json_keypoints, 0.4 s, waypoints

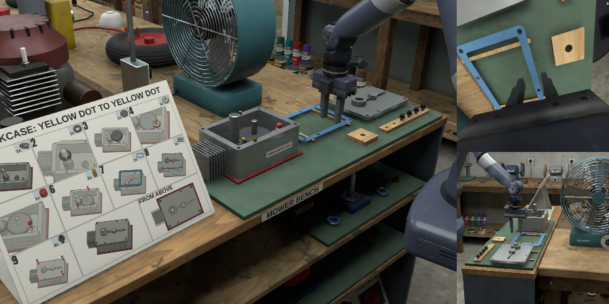R 488 -164 63, 1 0 -100, -98 22 -1, 36. Base. Camera -48 1046 653, 52 -71 -48, -81 -59 0
{"arm": {"points": [486.9, -163.2, 182.7, 514.7, -169.6, 62.9, 460.4, -157.6, 62.6]}, "base": [0.0, 0.0, 0.000]}

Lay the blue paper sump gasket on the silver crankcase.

{"arm": {"points": [485.2, -165.4, 169.6, 512.8, -172.3, 49.8, 458.8, -159.3, 49.5]}, "base": [0.0, 0.1, 0.000]}
